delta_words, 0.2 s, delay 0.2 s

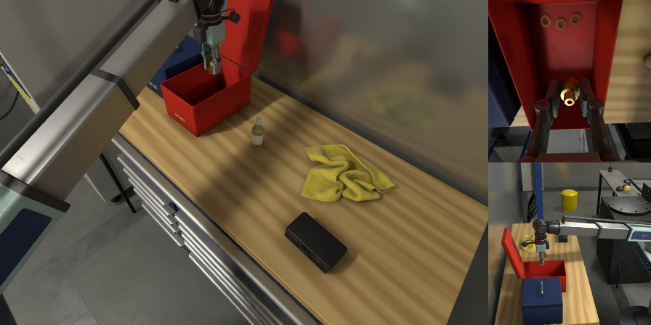R -84 456 750, 0 100 -1, 72 0 -69, 25. Base. Camera 624, 2 77 63, 100 -3 0

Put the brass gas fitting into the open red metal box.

R left 1 down 100 away 19 tipaway 0 close 25
